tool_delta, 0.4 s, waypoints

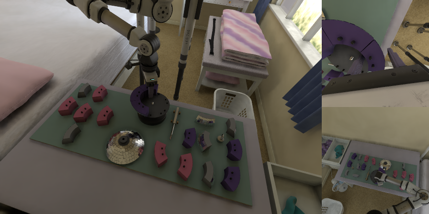R -24 499 528, 0 100 -1, -27 1 96, 68. Base. Camera 604, 5 76 64, 100 -7 0

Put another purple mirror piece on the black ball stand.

R501501417
